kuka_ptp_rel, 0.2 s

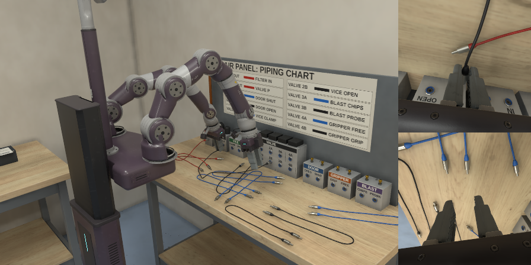R joints 14 25 27 100 -32 25 94, 434 -332 144, 6 -24 -97, 98 20 1, 32. L joints -16 57 12 76 -15 20 30, 585 61 64, 28 1 -96, -1 100 1, 12. Torso joints 796. Base. Camera -624 -1283 802, 59 73 -34, 76 -64 -6

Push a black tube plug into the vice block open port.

R: PTP_REL {A1 -0.03, A2 -0.04, A3 0.02, A4 0.02, A5 -0.03, A6 0.00, A7 0.06}
L: PTP_REL {A1 -2.62, A2 3.90, A3 -2.48, A4 -5.83, A5 0.95, A6 4.31, A7 0.47}
L: GRIP(0.0)
